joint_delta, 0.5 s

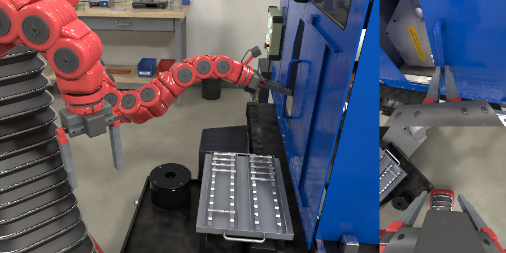R joints 32 37 -34 6 22 -40 45, 593 37 462, 0 0 -100, 0 -100 0, 80. L joints 67 10 -29 25 139 20 -19, 533 698 431, 50 78 -37, 84 -54 0, 10. Torso joints 688. Camera 1121 -153 856, -68 54 -49, 62 78 0

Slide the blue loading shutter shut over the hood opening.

R498500501499500500500500 L573502508497577507453497
